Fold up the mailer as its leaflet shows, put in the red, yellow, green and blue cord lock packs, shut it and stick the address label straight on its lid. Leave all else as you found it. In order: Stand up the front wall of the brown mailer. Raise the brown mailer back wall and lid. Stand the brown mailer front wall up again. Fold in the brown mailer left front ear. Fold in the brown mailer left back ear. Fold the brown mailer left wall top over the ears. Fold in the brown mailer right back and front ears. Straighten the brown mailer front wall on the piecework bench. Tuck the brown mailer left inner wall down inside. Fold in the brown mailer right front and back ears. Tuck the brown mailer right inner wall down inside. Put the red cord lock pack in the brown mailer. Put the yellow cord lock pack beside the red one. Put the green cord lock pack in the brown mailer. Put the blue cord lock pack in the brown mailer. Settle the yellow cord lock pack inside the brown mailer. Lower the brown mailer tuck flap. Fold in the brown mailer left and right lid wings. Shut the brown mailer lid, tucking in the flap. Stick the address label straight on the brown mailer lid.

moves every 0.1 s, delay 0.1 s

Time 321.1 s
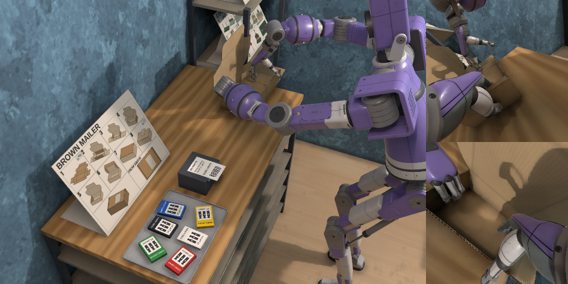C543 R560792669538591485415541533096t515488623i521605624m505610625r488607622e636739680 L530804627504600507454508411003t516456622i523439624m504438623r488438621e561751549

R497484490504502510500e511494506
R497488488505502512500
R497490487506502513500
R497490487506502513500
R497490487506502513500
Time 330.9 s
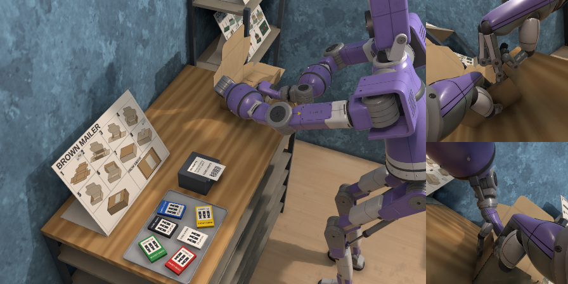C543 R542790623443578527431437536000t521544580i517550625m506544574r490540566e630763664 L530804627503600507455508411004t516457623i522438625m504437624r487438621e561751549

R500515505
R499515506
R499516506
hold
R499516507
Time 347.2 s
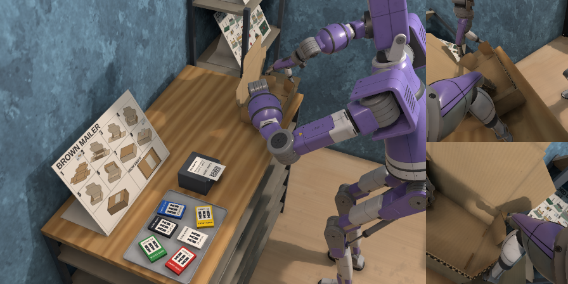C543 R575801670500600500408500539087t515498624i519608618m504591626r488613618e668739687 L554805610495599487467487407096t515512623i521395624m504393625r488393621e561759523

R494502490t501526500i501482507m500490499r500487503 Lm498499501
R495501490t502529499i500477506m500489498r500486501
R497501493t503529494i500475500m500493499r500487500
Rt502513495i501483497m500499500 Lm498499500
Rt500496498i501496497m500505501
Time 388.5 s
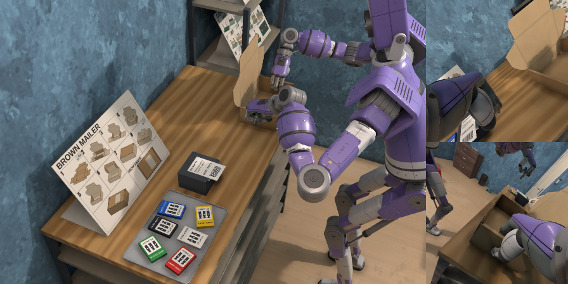C543 R575801661497600493462493408004t514538623i520557625m504557625r488559621e652765672 L540767562489599508581514443000t521456580i518452625m506457574r490460566e575748474

L476502459498501497500
L475504459498501497500
L474507459498500497500
L474508459498500498500
L475508461
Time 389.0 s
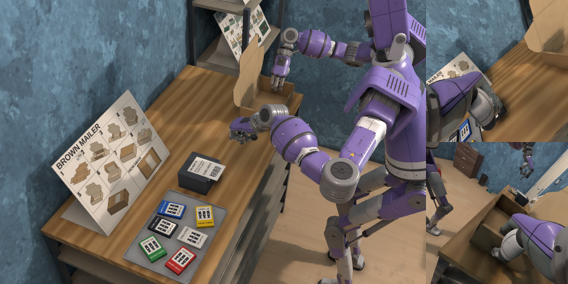C543 R575801661497600493462493408004t514538623i520557625m504557625r488559621e652765672 L526769537496600504581505441000t521456580i518452625m506457574r490460566e586727457

L475508461499500499500
L476509462499500498500
L475510461498500498500
L475510461498501498500
Rt504522490i500485493m501492496 L476510461
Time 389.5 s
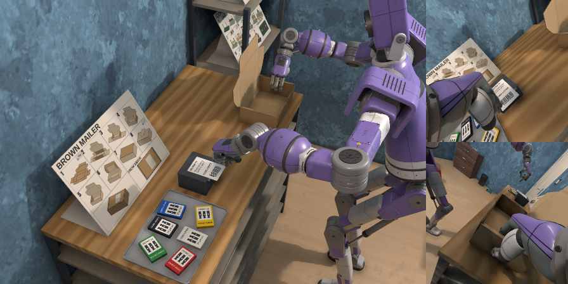C543 R575801661497600493462493408004t514538623i520557625m504557625r488559621e652765672 L512774515499600501580502440000t521456580i518452625m506457574r490460566e590714455

L482508470499500499500
L492504486
hold
hold
hold
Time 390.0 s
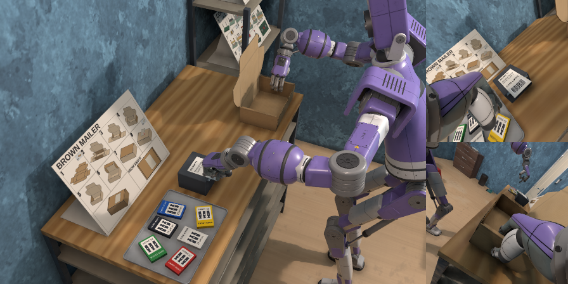C543 R575801661497600494462493408004t515538623i522557625m504557624r488558621e652765672 L506776505501600501580500440000t521456580i518452625m506457574r490460566e589718455

hold
hold
R501499499
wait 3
Lt500500502i499497501m500500501
Lt499502518i498483504m500499511r500501505
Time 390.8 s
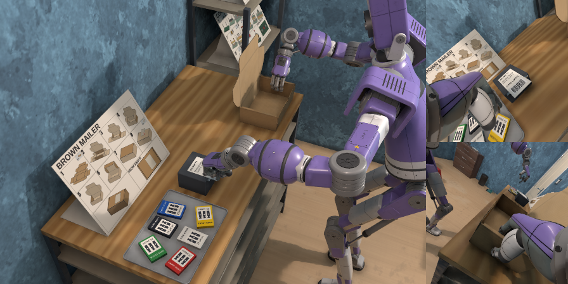C543 R575801661497600494462493408004t515538623i522557625m504557624r488558621e653765672 L506776505500600500580500440000t521456580i518452625m506457574r490460566e589717455

Lt497519538i500464504m499490531r499499524
Lt495542540i502455500m498462546r498473550
Lt496551522i504462496m498441536r498445548
Li502476495m499450516r498438525
Lt499517498i503488497r500466505
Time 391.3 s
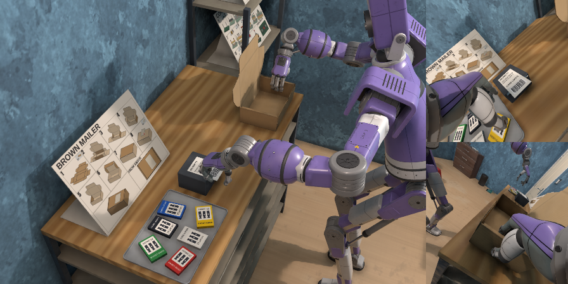C543 R576801661497600494462493408004t515538623i522557625m504557624r488558621e653765672 L506776505500600500580500440048t517485624i518411628m505433619r489447609e589718455

Lt499507499m500492499r500484498
Lr500493499
hold
B500501500
B500504500
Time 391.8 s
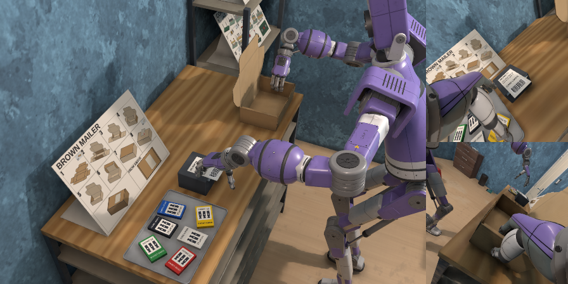C543 R575801661497600494462493408004t515538623i522557625m504557624r488558621e653765672 L506776505500600500580500440096t515512623i521394624m504394625r488393622e589718455

B500509500
B500513500
B500518500
B500522500
B500525500
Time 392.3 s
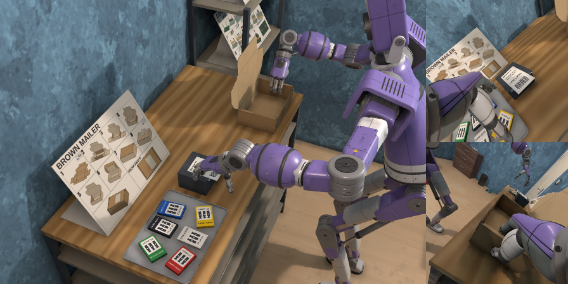C543 R574801657497600493462493408004t515538623i522557625m504557624r488558621e650765667 L505776501500600500580500440096t515512623i521394624m504394625r488393622e587717450

B500529500
B500531500
B500533500
B500534500
B500536500
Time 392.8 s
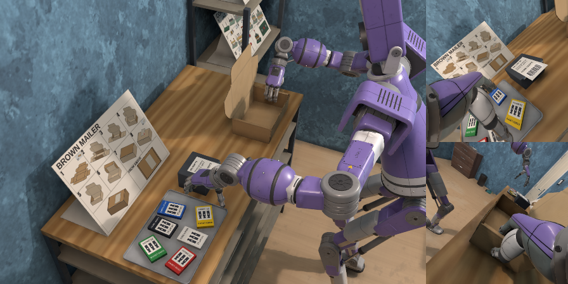C543 R567801643497600494462493408004t515538623i522557625m504557624r488558621e644765652 L498776486500600500580500440096t515512623i521394624m504394625r488393622e581717435

Rt502522491r499499500 B500537500
B500536500
B500535500
B500535500
B500533500
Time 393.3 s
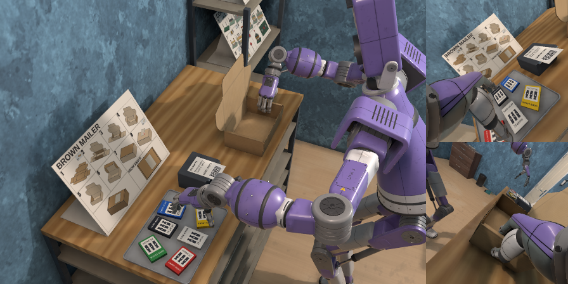C543 R558801623497600494462493408004t515538623i522557625m504557624r487558621e636765634 L489776466500600500580500440096t515512623i521394624m504394625r488393622e572717417

B500531500
B500528500
B500525500
Rr501498500 B500521500
B500517500
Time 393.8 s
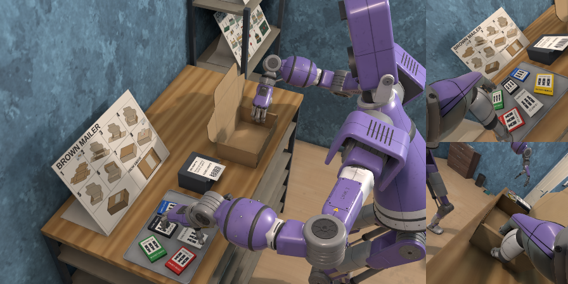C543 R552801609497600494462493408004t515538623i522557625m504557624r487558621e629765618 L483776452500600500580500440096t515512623i521394624m504394625r488393622e566718402

B500513500
B500509500
Rr500497499
hold
hold
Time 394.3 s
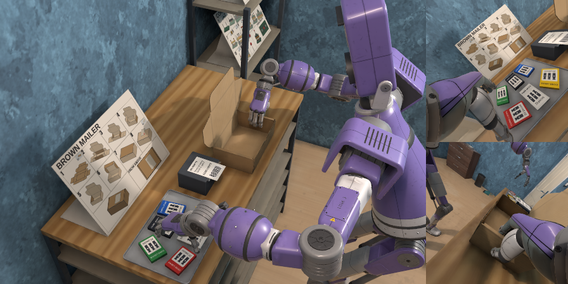C543 R549801602497600494462493408004t515538623i522557625m504557624r488557621e626765613 L480776445500600500580500440096t515512623i521394624m504394625r488393622e563718396

hold
hold
Rt502520492i498486495 L499507501t500495501i500501500m500501500r500501500
Rt501509497i499494498m500497499r500499500 L499513504t500488502i500506501m500507500r500507500
Rt500499500i501500500m500501500r500501500 L499516505t500484501i500511501m500512500r500512500
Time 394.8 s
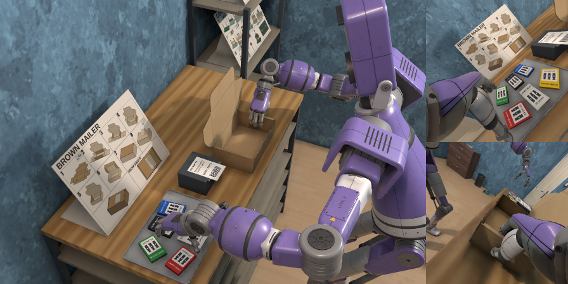C543 R549801602497600494462493408004t515538623i521557625m504557624r488557621e626765613 L480777446500600500580500440096t515511623i521395624m504394625r488393622e563719396

R500499500i501501500 L499517505500501500500i500514500m500512500r500511500
R500494500t500499500i500502500m500502500r500502500 L499517504t500496500i500510500m500510500r500510500
R500487501t500499500i500502500m500502500r500503500 L499516504t500498500m500505500r500504500
R500477501t500497500i500503500m500504500r500504500 L499516504t500499500m500503500r500504500
R500468502t500490500i500510500m500509500r500510500 L499516504
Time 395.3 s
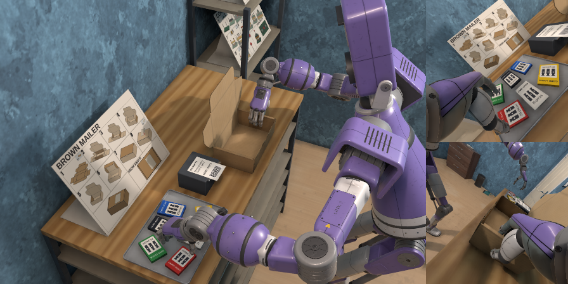C543 R549798602497600494462493408010t515535624i522559625m504559625r487560622e626765613 L479786448501600500580500439070t515496624i521411625m504410625r488409622e561727397

R502467504500501500500t500488500i499511500m500510500r500511500 L499515503
R503470506500502500500m500508501 L499514501
R506477510500503500500 L500512500
R509482515500505500500 L500512500
R511487519500506499500 L500512501
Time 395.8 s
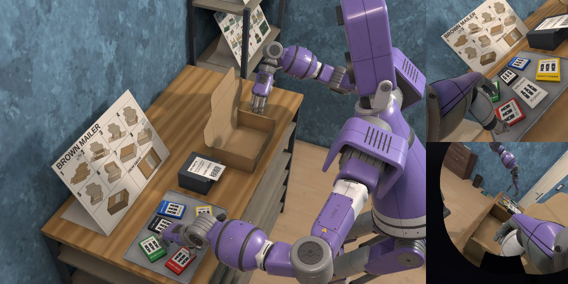C543 R551782605497600494459493409033t515523624i521571625m504571625r487572622e626759617 L479794450501600500580500439068t515495624i521412625m504411625r488411622e561733399

R512490522500507499500 L500512501
R513491523500507500500 L500512500
R512491521500507500500 L501511500
R507494513 L501507500
hold
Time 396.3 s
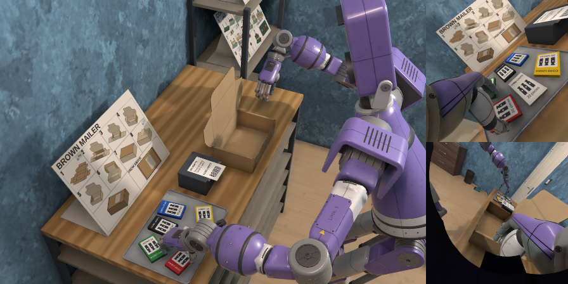C543 R556777615496600494449493414034t515522624i521571625m504571625r487572622e633755621 L479800450501600500580500439068t515495624i521412625m504411625r488411622e561736400

R500500500500500500500
hold
R500500500
hold
hold
L499499500
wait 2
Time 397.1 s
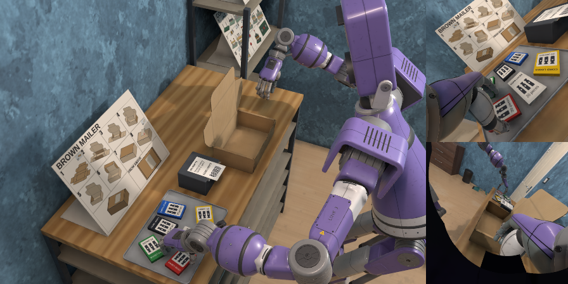C543 R558776618496600494447493416034t515522624i521571625m504571625r487572622e634755621 L479801450501600500580500439068t515495624i521412625m504411625r488411622e561737400

hold
L501501500
L501503500
L500504500
L500505500
L500505500
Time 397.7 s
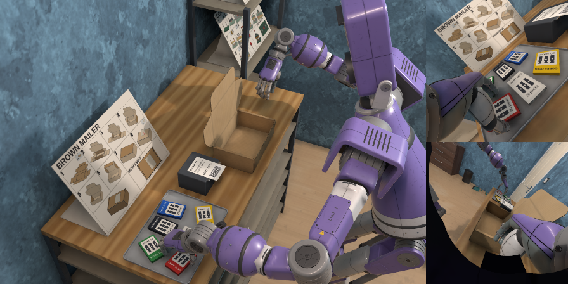C543 R558776618496600494447493416034t515522624i521571625m504571625r487572622e634755621 L479803450501600500580500439068t515495624i521412625m504411625r488411622e561737400

L500505500
L500504500
L500504500
L500504500
L500505500
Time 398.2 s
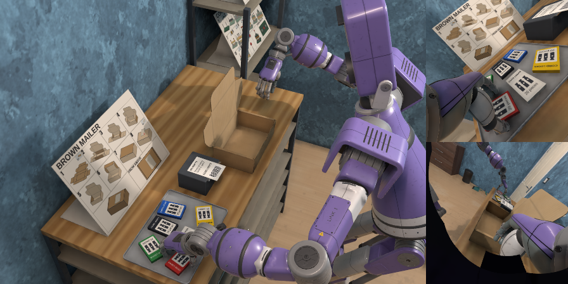C543 R558776618496600494447493416034t515522624i521571625m504571625r487572622e634755621 L479805450500600500580500439068t515495624i521412625m504411625r488411622e561739401

L500505499
L500504499
L500503500
hold
L500502500499501500500
